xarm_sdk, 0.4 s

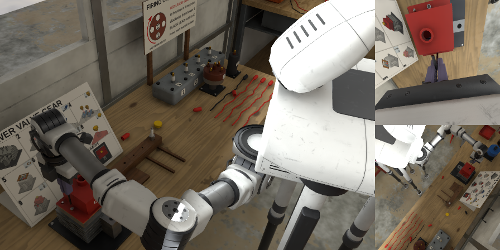R 709 186 214, 0 0 -100, -97 24 0, 4. Base. Camera 256 667 957, 20 -74 -64, -95 -30 5
arm.set_servo_cartesian([708.7, 185.9, 213.8, -180.0, 0.0, -103.7])
arm.set_gripper_position(33)
base.move(0.0, 0.0, 0.0)

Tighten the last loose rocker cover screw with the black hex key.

arm.set_servo_cartesian([707.9, 185.8, 213.9, -180.1, -0.3, -49.4])
arm.set_gripper_position(0)
base.move(-0.1, -0.1, 0.0)
